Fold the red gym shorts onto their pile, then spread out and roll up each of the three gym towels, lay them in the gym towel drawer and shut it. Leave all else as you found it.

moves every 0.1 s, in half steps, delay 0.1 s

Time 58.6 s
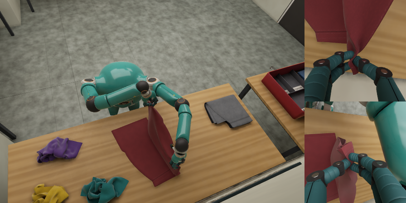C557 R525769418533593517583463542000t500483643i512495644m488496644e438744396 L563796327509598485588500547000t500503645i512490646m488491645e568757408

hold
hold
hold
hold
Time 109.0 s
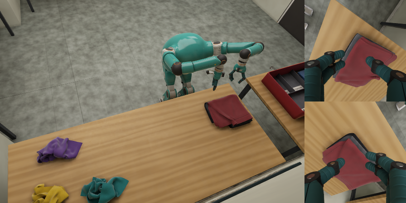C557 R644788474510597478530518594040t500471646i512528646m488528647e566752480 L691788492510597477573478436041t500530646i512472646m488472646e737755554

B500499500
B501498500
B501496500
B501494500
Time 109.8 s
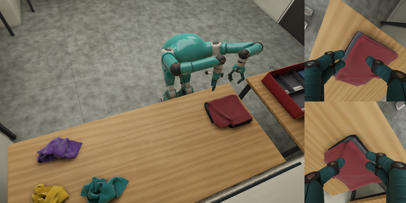C557 R641788472510597478529518594040t500471646i512528646m488528647e564752478 L688788491510597477573478436041t500530646i512472646m488472646e734755553

B504486501
B504485501
B504484501
B504482501
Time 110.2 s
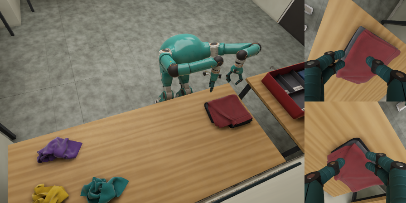C557 R636788469510597478529518594040t500471646i512528646m488528647e559752475 L683788488510597477573478436041t500530646i512472646m488472646e729755550

B504481501
B505479501
B505478501
B506477502
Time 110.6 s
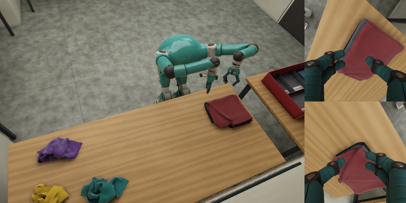C557 R629788465510597478529519594040t500471646i512528646m488528647e552752471 L676788484510597477574478436041t500530646i512472646m488472646e721755546

B506476502
B506474501
B506473501
B507471502
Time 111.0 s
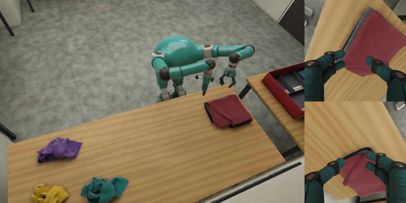C557 R620788460510597478528519594040t500471646i512528646m488528647e543752465 L667788479510597477574478436041t500530646i512472646m488472646e712755541

B507470502
B507470502
B508468502
B508467502
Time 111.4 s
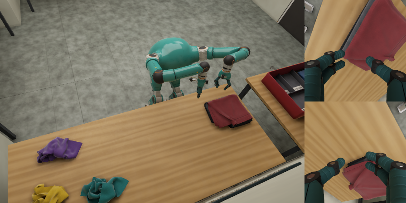C557 R609788454510597478528518594040t500471646i512528646m488528647e532752459 L656788473510597477574478437041t500530646i512472646m488472646e701755536

B508466502
B508466502
B509465502
B509464502
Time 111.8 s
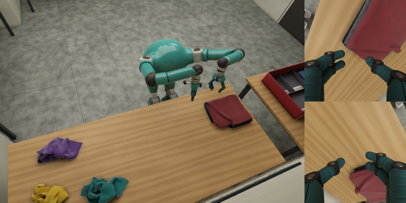C557 R597788446510597478527518594040t500471646i512528646m488528647e519752451 L644788466510597477575478437041t500530646i512472646m488472646e688755529

B509462502
B509462502
B509462502
B509461502
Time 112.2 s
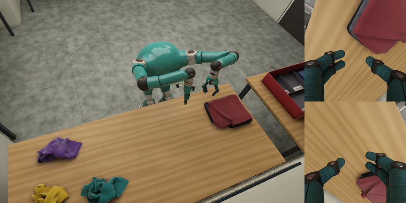C557 R583788438510597478527518595040t500471646i512528646m488528647e506752442 L630788458510597477575478438041t500530646i512472646m488472646e674755521

B510460503
B510461503
B510460502
B510459502
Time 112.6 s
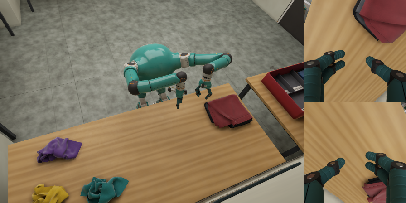C557 R569788429511597478526518595040t500471646i512528646m488528647e492752432 L616788449510597477575477438041t500530646i512472646m488472646e659755513

B510459503
B510459503
B510459502
B509459502
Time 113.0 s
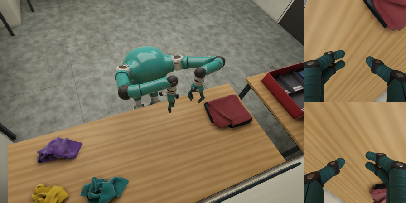C557 R555788420511597478525518595040t500471646i512528646m488528647e477752422 L601788440511597477576478439041t500530646i512472646m488472646e644755504

B510459502
B510459503
B510459503
B510459502
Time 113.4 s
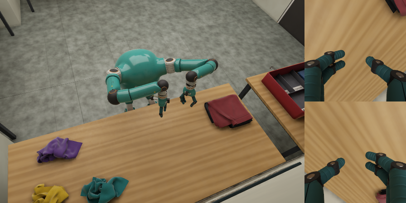C557 R540788411511597478524518595040t500471646i512528646m488528647e462752413 L586788431511597478576478439041t500530646i512472646m488472646e628755495

B510460502
B509460502
B509461503
B510461503
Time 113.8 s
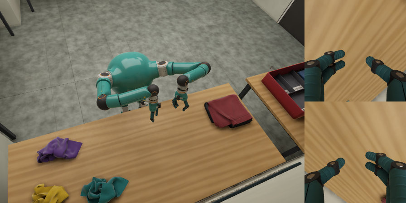C557 R525788401511597478524518595040t500471646i512528646m488528647e447752403 L571788422511597478577478440041t500530646i512472646m488472646e613755487

B510461502
B509461502
B509462502
B509463502
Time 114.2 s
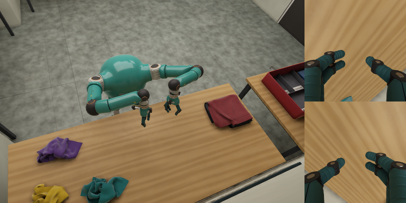C557 R511788392511597479523518596040t500471646i512528646m488528647e434752393 L557788413511597478577478441041t500530646i512472646m488472646e599755478

B509464502
B508465502
B508465502
B508466502
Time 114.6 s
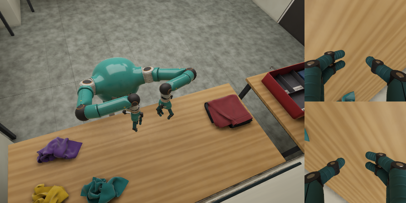C557 R498788383511597479522518596040t500471646i512528646m488528647e421752384 L544788405511597478578478441041t500530646i512472646m488472646e585755470

B508467502
B508468502
R500500500 B508469502
B507470502
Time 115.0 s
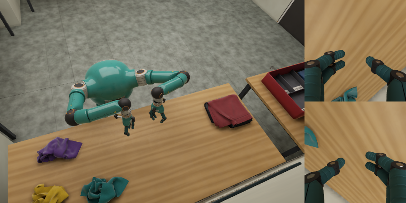C557 R487788375511597479522518596040t500471646i512528646m488528647e409752375 L532788397511597478578478442041t500530646i512472646m488472646e573755463

B507471502
B507472502
B506473502
B506475501
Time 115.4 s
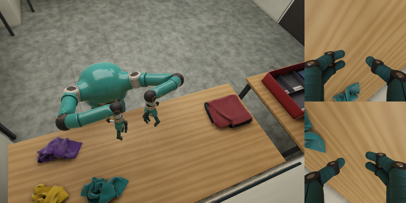C557 R476788368512597479521518596040t500471646i512528646m488528647e399752368 L522788391511597478578478442041t500530646i512472646m488472646e562755456

B506477501
B505478501
B505479501
B505480501
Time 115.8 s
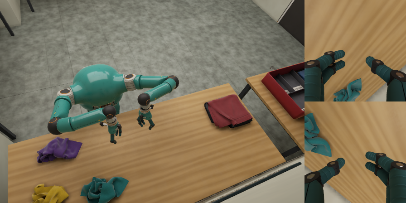C557 R468788362512597479521518596040t500471646i512528646m488528647e390752362 L513788385511597478579478442041t500530646i512472646m488472646e553755450

B505481501
B504483501
B503485501
B503487501
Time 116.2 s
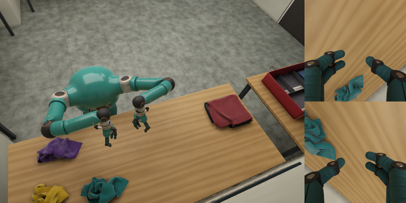C557 R461788358512597479521518596040t500471646i512528646m488528647e384752357 L506788380512597478579478443041t500530646i512472646m488472646e547755446

B503488501
B503489501
B502491501
B502492500
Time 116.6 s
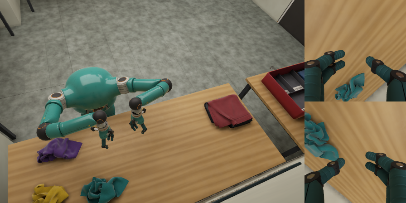C557 R457788355512597479520518596040t500471646i512528646m488528647e379752353 L502788377512597478579478443041t500530646i512472646m488472646e542755443

B501494500
B501496500
B501497500
hold
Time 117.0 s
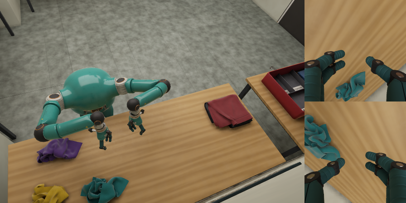C557 R455788353512597479520518596040t500471646i512528646m488528647e377752352 L500788376512597478579478443041t500530646i512472646m488472646e540755442

hold
hold
R493500479501514497500t500497500i500503500m500503500 L499504475499498504500t500503500i500497500m500496500
R483500457502526495500t500490500i500510500m500510500 L497506450498494507500t500509500i500490500m500490500
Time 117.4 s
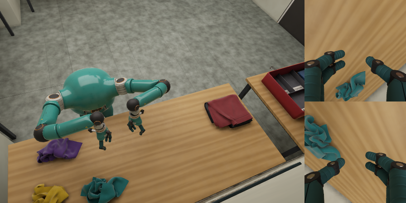C557 R454788353512597479520518596040t500471646i512528646m488528647e377752352 L500788376512597478579478443041t500530646i512472646m488472646e539755442

R479500448504532492500 L497510437499494509500t500509500
R480500452502532493500 L497508439499494509500
R481500454502532493500 L499508439499494509500
R480500452502532493500 L499508439499494509500
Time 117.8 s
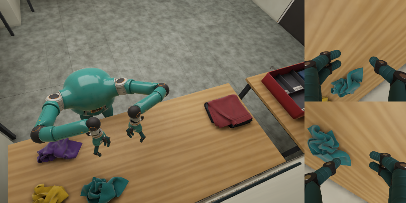C557 R451788343512597478542515590058t500462646i512537646m488537647e372753350 L499789364506597478583482446057t500538646i512463647m488463646e537756434

R480500452502532493500 L497510439499492509500e483504464
R480500452502532493500 L498510441499492509500e481502466
R482500451504532492500 L498508441499494509500e481506466
R482500451504532494500 L498508441497494510500e481508464
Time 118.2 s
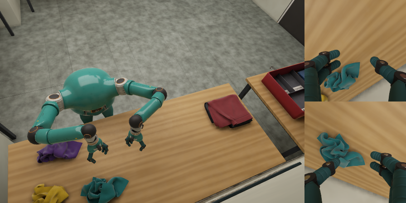C557 R446788332511597477563511577059t500461646i512538646m488538647e368754349 L498791350501598478586488451059t500539646i512462646m488463646e533757425

R480500452502532495500 L498510441496494508500e478508463
R481500454502532493500 L499510439498494507500e474506463
R481502454502532493500 L499508439499494509500
R480500452502532493500 L497508439499494509500
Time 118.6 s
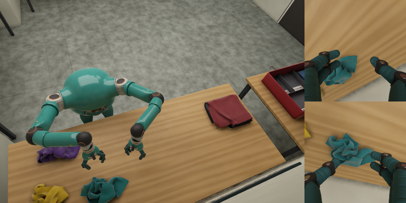C557 R442788322510597477580506560059t500461646i512538646m488538647e366755348 L498793337495597478589494455059t500539646i512462646m488463646e528758416

R482500451502532493500 L498510441497492510500
R483500457502528493500e496498499 L497508446496494508500
R489502474501518496500 L499504467
L498500490500498500500
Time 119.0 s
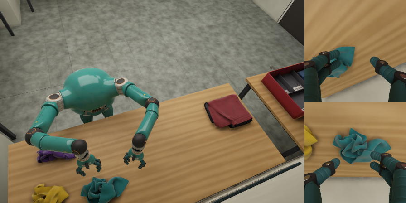C557 R438788312510597476592500540059t500461646i512538646m488538647e365756348 L497795325490597476591500459059t500539646i512462646m488463646e520761407

L502500499500498500500
L500500500
Rt500504500i500496500m500496500 Lt500496500i500504500m500504500
R503504501497508492500t500512500i500488500m500488500 L496504495500502500500t500488500i500512500m500511500
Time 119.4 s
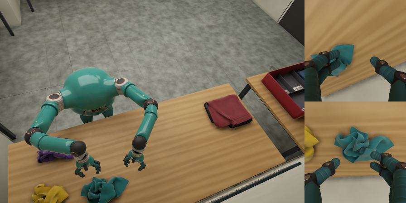C557 R438788311510597476593500537059t500461646i512538646m488538647e365756348 L497795323489597476592500460059t500539646i512462646m488463646e519761406

R506508504496518484500t500508499i500494500m500494500 L492510490t500492499i500505500m500505500
R506512506495524481500t500502500i500498500m500498500 L489512487502504499500t500498500
R505512507494524479500t500502500i500499500m500499500 L491512486t500496500i500505500m500505500
R505512507494522479500t500513497i500490498m500490498 L491512486504502501500t500488497i500510498m500509498
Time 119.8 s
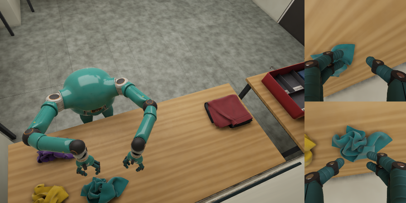C557 R439790311516595472596492526044t500469645i512531646m488531647e361757347 L496797321489597477591500458045t500530645i512469647m488469646e517762404

R504510505494522479500t500503500i500497500m500496500 L489512487504502501500t500497500i500503500m500503500
R506512504495524481500t500505499i500496500m500495499 L489510487502504499500t500494498i500505499m500505499
R506512506495524481500t500497501i500501501m500501501 L491510486502504499500t500504501i500499501m500499501
R506512506495522481500t500498501 L491510486
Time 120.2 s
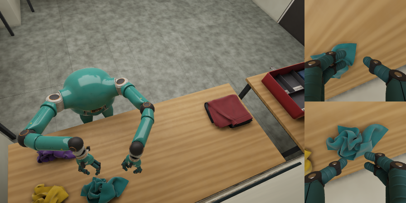C557 R440792312525590464597477510034t500475645i512526646m488526646e355760347 L493800318489597480590501457033t500525645i512474646m488474646e513763401

R505512507495522481500e475502503 L489512487502502499500
R505512507494522479500 L489512487502504499500
R506512506494522479500 L489512487
R506514506497522480500 L491512486503502501500
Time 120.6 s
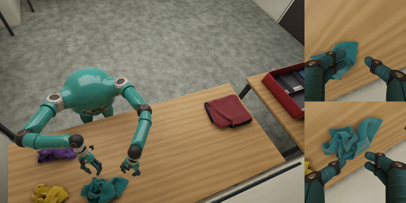C557 R441794313531584455593463495036t500473646i512526647m488526647e350761347 L491802316488598482589502454036t500527645i512474647m488474646e509765397

R506512506495524481500 L491512486503504501500
R506512506495524481500 L489512487
R506514506495522481500 L489512487502502499500
R510522498495522481500 L491520488
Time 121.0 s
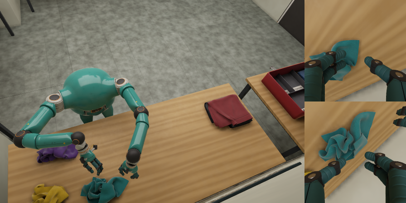C557 R443797314535577447584449481036t500473646i512526647m488526647e348763346 L489805313487598483588503452036t500527645i512474647m488474646e504766394

R514532491496520482500 L491530488
R514536486496520482500 L495536487
R514534486494520483500 L493534488
R514534486494520483500 L493534488
